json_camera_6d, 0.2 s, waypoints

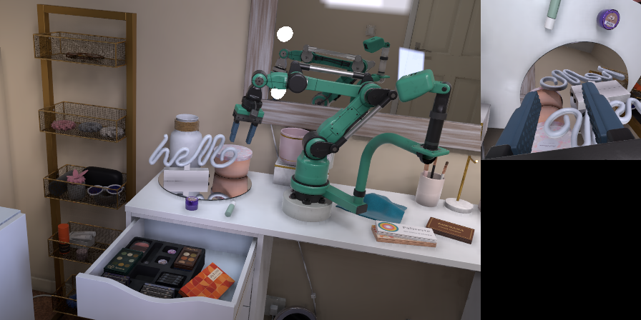R 1 -62 1278, -27 86 43, -93 -11 -36, 39. Camera 1324, 8 -94 -34
{"arm": {"position": [0.001, -0.062, 1.278], "rotation": [0.264, 0.493, -0.829, -0.925, -0.115, -0.362], "gripper": 0.039}}

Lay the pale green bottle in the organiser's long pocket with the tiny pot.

{"arm": {"position": [-0.003, -0.048, 1.271], "rotation": [0.510, 0.535, -0.673, -0.813, 0.043, -0.581], "gripper": 0.039}}
